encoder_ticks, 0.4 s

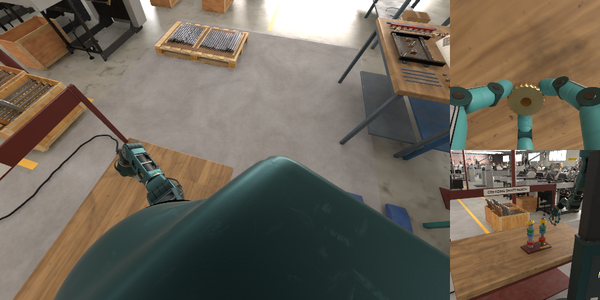R joints 8 32 56 37 -66 114, 598 -6 63, 3 2 -100, -65 -76 -3, 37, tips 0 -25 152, 23 14 152, -24 14 152. Torso joints 775. Base. Camera 71 -51 852, 31 -38 -87, -78 -63 0
2138,2409,2681,2474,1295,3341,37,0,-25,152,23,14,152,-24,14,152,775,0,0,2048

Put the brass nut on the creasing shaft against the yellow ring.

2125,2394,2773,2477,1245,3351,23,0,-4,142,-5,-3,136,3,-1,137,775,0,0,2048
